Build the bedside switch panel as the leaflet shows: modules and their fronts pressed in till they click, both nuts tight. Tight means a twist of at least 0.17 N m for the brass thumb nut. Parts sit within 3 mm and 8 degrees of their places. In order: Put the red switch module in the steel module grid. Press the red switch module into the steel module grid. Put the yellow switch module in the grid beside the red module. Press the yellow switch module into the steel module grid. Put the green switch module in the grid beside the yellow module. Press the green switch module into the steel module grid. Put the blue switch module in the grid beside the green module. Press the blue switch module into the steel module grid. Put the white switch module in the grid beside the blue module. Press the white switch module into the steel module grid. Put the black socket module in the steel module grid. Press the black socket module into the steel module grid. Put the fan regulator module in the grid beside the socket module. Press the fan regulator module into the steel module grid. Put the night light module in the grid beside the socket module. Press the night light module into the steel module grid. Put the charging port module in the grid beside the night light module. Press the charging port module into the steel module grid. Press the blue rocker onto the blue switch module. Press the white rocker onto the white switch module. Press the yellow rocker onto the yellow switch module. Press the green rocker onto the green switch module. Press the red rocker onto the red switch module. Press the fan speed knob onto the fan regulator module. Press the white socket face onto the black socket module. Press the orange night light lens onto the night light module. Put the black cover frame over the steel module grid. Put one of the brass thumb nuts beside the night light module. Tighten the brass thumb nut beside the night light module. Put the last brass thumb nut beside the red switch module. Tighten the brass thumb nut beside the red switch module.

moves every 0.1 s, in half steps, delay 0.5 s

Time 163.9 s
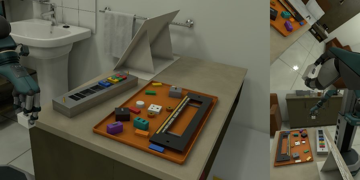C525 R437597400492599489581500441025t515519624i515573625m507545563e372483465

R503498503 B533500501
B541500503
B549500503
B557500502
B563500503
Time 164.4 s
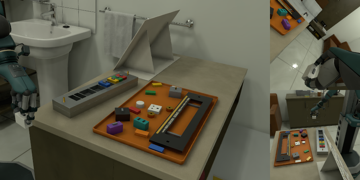C525 R436597401492599489578500437025t515519624i515573625m507545563e375483470

B566500502
B569500502
B570500502
B570501502
B568501502
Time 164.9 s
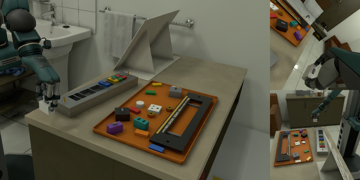C525 R448597421492599490577500437025t515519624i515573625m507545563e386483491

B565501500
B559500499
B553500499
B546500500
B537500500
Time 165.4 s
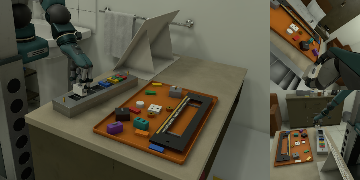C525 R464597450491599489577500437025t515519624i515573625m507545563e404483522

B527500500
B518500500
hold
hold
hold
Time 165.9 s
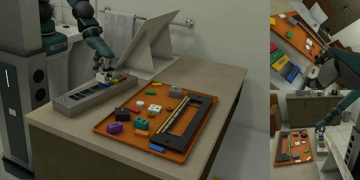C525 R479597478491599489577500437025t515519624i515573625m507545563e419483549

hold
hold
hold
hold
hold
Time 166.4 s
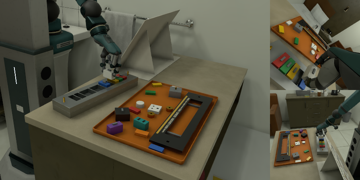C525 R485597488491599489578500437025t515519624i515573625m507545563e423483556

R499504502
R500508504
R501514509500498500500
R499518513
R499520513500498500500
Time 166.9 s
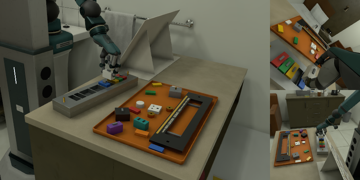C525 R484597487491599489577500437025t515519624i515573625m507545563e423483556

R500520511500498500500
R500516511
R499512508500498500500
hold
hold
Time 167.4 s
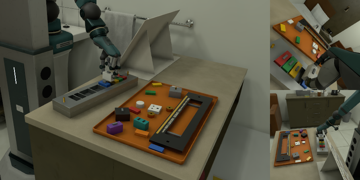C525 R484600489492599489578500437025t515519624i515573625m507545563e424484555

hold
hold
hold
R504502502
R505502504501502498500
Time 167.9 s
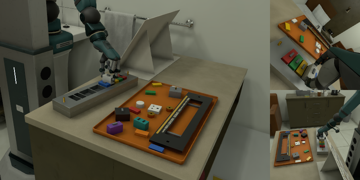C525 R484604491491599489579500439025t515519624i515573625m507545563e425484555

R503502503
Rt500519496i502480495
hold
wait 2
R500502500
hold
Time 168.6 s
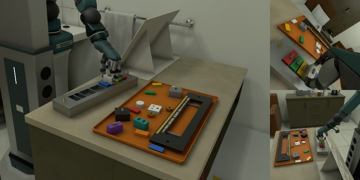C525 R485604491492599489578499438025t515519624i515573625m507545563e425484554

R497502501
R496502500
R497504501
R500504500
R500504500
R499506502
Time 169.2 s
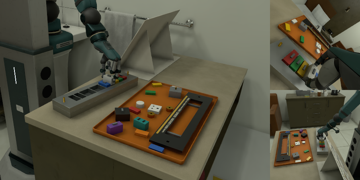C525 R485604491492599489578500438025t514519624i514573625m507545563e425485554

R499506502
R500500500
hold
hold
R499500502
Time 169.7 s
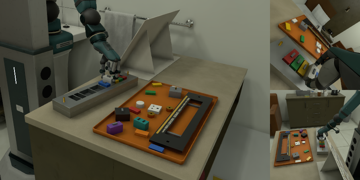C525 R484605491492599489578499438025t514519624i514573625m507545563e426485554

hold
hold
hold
R500500500
R501498498500502500500
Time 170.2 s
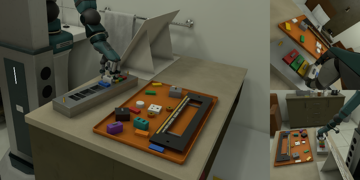C525 R484605491492599489578500438025t513519624i514573625m507545563e426485554

hold
Rt503519496
R502500501500500500500
hold
R500502500
R500504500
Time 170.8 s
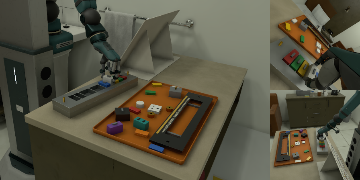C525 R484605491492599490578500438025t513519624i514573625m507545563e425485554

R500504500
R500504500
R500506500
R500506500
R500504500
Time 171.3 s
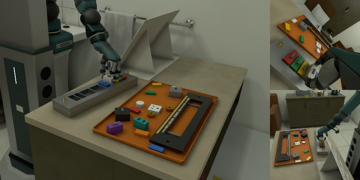C525 R484605491492599490578499438025t514519624i514573625m507545563e426485554

R499504502
R499506502
R499506502
R497506501
R498508499
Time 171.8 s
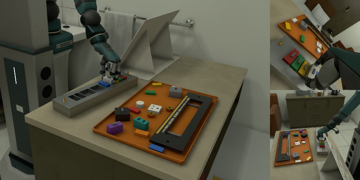C525 R484606491492599490578500438025t514519624i514573625m507545563e426485553

hold
R501506498
hold
R500500500
hold
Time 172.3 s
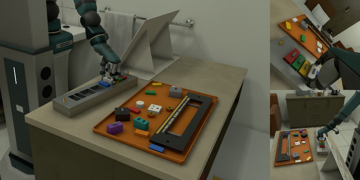C525 R484607491493599490578499438025t514519624i514573625m507545563e427486553

hold
hold
hold
hold
Rt501517497i503483496
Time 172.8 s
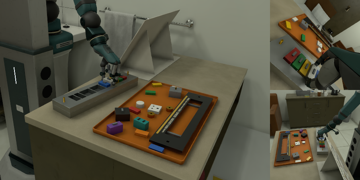C525 R484608491492599490578499438025t514519624i514572625m507545563e427486552

Rt500507499i501493499
Rt500499500i500501500
Rt500497500i499503500
Rt500496500i500504500
Rt500494500i500507500m500499504
Rt501496500i501507500m500498507
Rt501498500i501506500m500498507
Rt501500500i501501500m500500506
R502498501i500499500m500501504
R502494501m500501503
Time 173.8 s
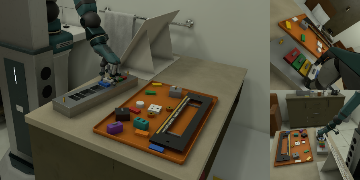C525 R484608491492599490578499437031t514515624i514576625m507545563e427486552

R500486500t500501500
R498480499
R499480497
R497484497
R497490497
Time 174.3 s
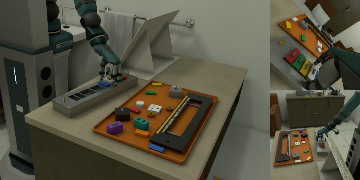C525 R485607491492599490578500438036t515512624i515582625m507543573e427486552

hold
hold
hold
Rt500509500i500490500
Rt500512500i500488500
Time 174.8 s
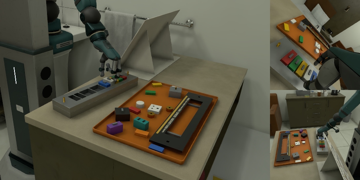C525 R484603491492599490578500437035t515513624i515581625m507544574e425484555

Rt500511500i500488500
Rt500510500i500488500
Rt500509500i500495500
Rt500505500i500494500
Rt500504500
Rt500501499i500497499
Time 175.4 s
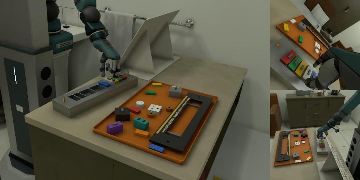C525 R484603491492599490578500437021t515521624i515572625m507544574e424484555

Rt501509498i502490497m500500499
Rt500501500i500498500m499500500
Rt500506499i501494499m500500499
Rt501510497i502490497m500500497
Rt499498501i499504501m500500501
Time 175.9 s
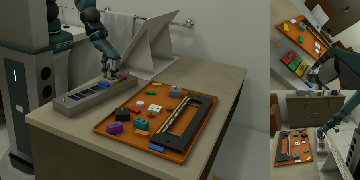C525 R484603491492599490578500437008t515530624i515562626m507544574e425484555

Rt499494502
R500500500m500500502
hold
R500502500500500500500i500501500
R500504500
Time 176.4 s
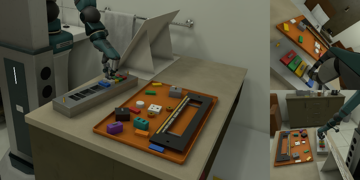C525 R484603491492599490578500437000t516539623i517553624m506544572e425484555

R498506499
R500504500
R500506500
hold
R500506500
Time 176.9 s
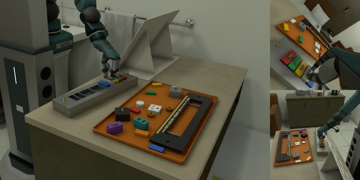C525 R484603491492599490578500437004t515533625i516560625m506544574e425484555

R500508500
Rt501501499i500501500
R499510502
R499512502i499502501
R499512502t501501500
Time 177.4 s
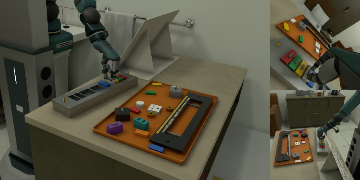C525 R484604491492599489578499437004t515533625i516560625m506544574e425484554

R499510502t501501500i500499500
R499510502t501506499i501494498m500500498
R500512500m500500497
R500514500t501504499i501495498m500500497
R497514501t501502500i500498500m500500497
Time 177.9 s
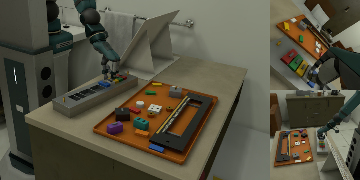C525 R484605491492599489578499437004t515533624i515560626m506544574e425485554

R500516500t501501500i500501500m500500497
R499516502
R499518502t501500500
R499520502
Rt501502500i500499500
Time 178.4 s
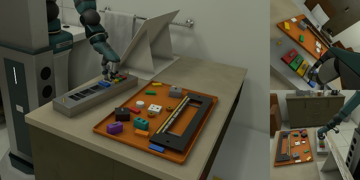C525 R484605491492599489578499437000t515535623i516557624m506544571e426485553

Rt501504499i500497499m500500499
Rm500500498
Rm500500498
R499516502m500500498
R499510502
R500500500
R503482497
R514466488502506496500
R531466474506514492500t500495502i499506502m500499506
R547478461510520487500i499506502m500500505
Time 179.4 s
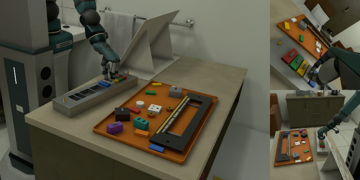C525 R484605491493599489578499437000t514536623i516557624m507544566e426485553

R493504506499496502500m500500504
Rm500500502
Rm500500502
R501502498500500500500m500500502
Rm500500502
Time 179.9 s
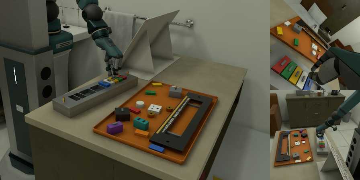C525 R489600487496600493574498432000t515536623i516558625m507543569e425485554

B500500499
B502500489
B504500472
R500500500 B506500455
B507500448
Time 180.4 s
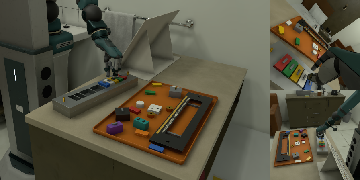C525 R487601489494599491576499435004t515533625i516560625m507543573e425484555

R498500499 B507500451
B505500464
R500500500 B503500484
R502500501
hold
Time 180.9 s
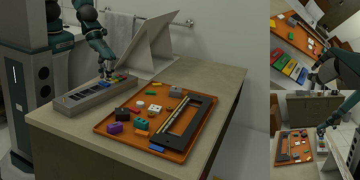C525 R479601482493599492569499428004t515533625i516560625m507543574e424484554

hold
hold
hold
R503500497t500488500i499512500
R505500493501502498500t500476500i499524500
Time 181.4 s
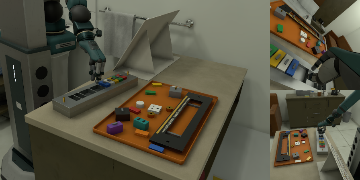C525 R473601477493599492563499423004t515533625i516560625m507543574e424484552

R510500487503506497500
R512500481504508495500
R517504475505510493500
R521506470506514492500
R526504463507516490500
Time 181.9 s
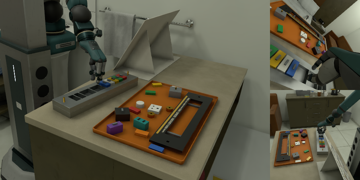C525 R473601476493599492563499423013t515527625i515567625m507543574e424484552

R528502460507516490500
R531504459507518488500
R531506457505520487500
R532506455506520485500
R532506455506520485500
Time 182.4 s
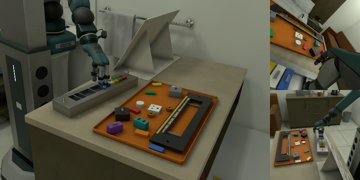C525 R478601470498600498555499417040t515509625i515584625m507543574e426487548

R531506457504520484500
R531506459504520484500
R531504459504520484500
R528504460504518486500
R526504465502516486500
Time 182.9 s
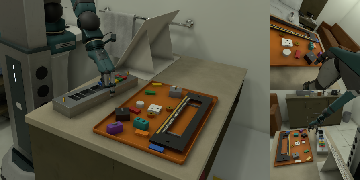C525 R487603459510599504540500408040t515509625i515584625m507543574e431493540

R521504470501514487500
R517504475500512489500
R513502479501510492500
R508502486501506494500
R503500493
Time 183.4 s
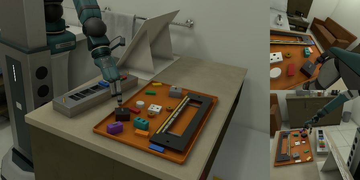C525 R496604448524597506523501403040t515509625i515584625m507543574e436500533

R500500496499502497500
hold
R500500500500500500500
hold
R500502500
